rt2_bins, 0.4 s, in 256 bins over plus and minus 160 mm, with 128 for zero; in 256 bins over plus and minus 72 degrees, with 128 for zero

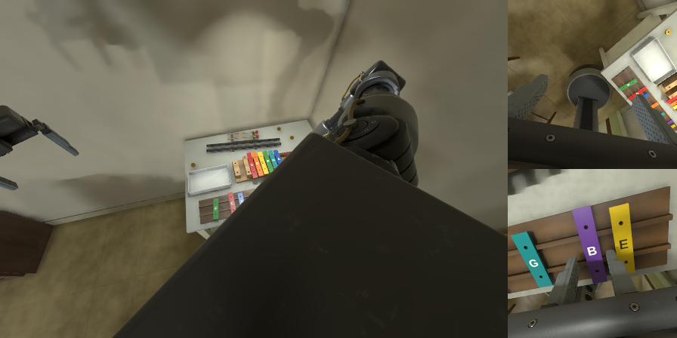R 191 -485 63, 0 1 -100, -57 -82 -1, 36. L 590 102 503, 0 0 -100, 0 -100 0, 110. Base. Head -49 57. Camera 96 -53 818, 36 -41 -84, -75 -66 0

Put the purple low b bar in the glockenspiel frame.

0 128 129 118 127 128 129 171 128 128 128 128 128 128 0 128 128 128 128 128
